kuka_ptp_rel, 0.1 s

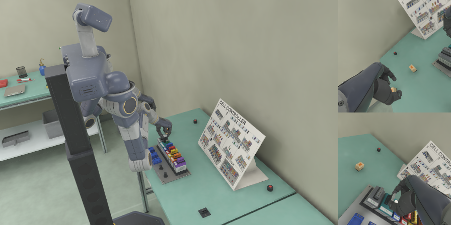R joints -28 9 -38 98 -27 -88 62, 334 79 112, -1 1 -100, 100 3 -1, 9, tips 15 30 124, 15 64 125, 7 45 62, -10 43 56, -22 42 51. L joints -24 -26 53 122 37 -71 -26, 328 322 142, 1 0 -100, -100 9 -1, 17, tips 15 -24 124, 15 -69 125, 7 -44 74, -10 -40 66, -21 -39 60. Torso joints 681. Base. Camera -68 -1171 986, 29 82 -49, 92 -38 -9

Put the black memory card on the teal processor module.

R: PTP_REL {A1 0.00, A2 0.12, A3 0.03, A4 -0.31, A5 0.08, A6 0.20, A7 0.08}
R: GRIP(0.0)
L: GRIP(17.4)
